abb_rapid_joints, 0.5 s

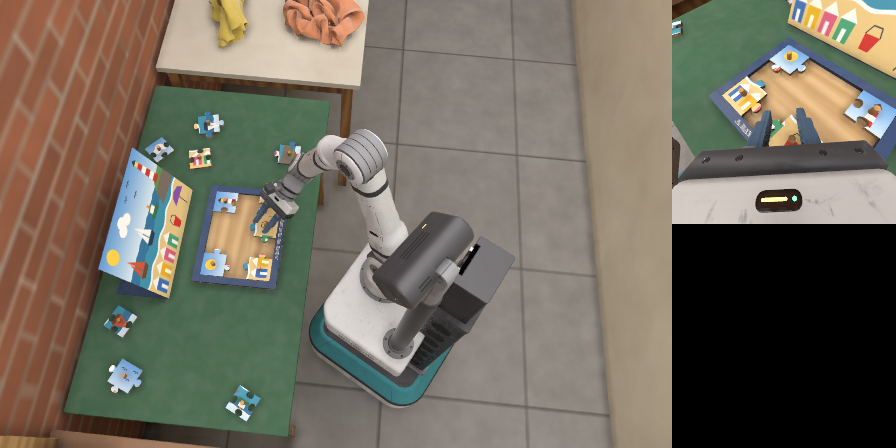R joints 10 17 136 -108 -54 -147, 449 105 76, 18 75 -64, 97 -22 1, 34. Torso joints 349. Base. Camera -77 502 1560, 21 -33 -92, -82 -57 1
MoveAbsJ [10.1,16.9,136.1,-108.1,-54.0,-146.8], vmax, fine, tool0;
g_MoveTo 33.9;
Set_torso [349.0];
Set_base [0.0,0.0,0.0];

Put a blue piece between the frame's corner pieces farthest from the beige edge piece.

MoveAbsJ [-13.5,6.7,142.6,-80.8,-27.8,-134.2], vmax, fine, tool0;
